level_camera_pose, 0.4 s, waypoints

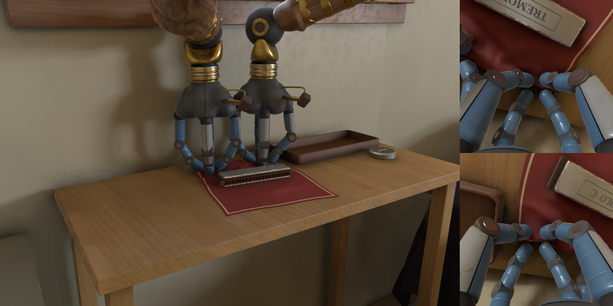R 66 282 889, -2 100 -1, -100 -2 -1, 25, tips 0 -24 176, 21 0 177, 0 20 177, -22 0 177. L -49 281 841, 2 100 1, 2 1 -100, 22, tips 0 21 178, 19 0 178, 0 -21 179, -21 -1 178. Base. Camera 1059, 0 29 96, 100 1 0
R517571472498600499400498499025t500500500i500500500m500500500r500500500 L488570460502600501502501400022t500500500i500500500m500500500r500500500 B500500500

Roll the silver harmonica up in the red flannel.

R516571471495600498400495499026t500495503i494500501m500496501r505501501 L489571460505600502502502400009t500493501i494500502m500508500r505501501
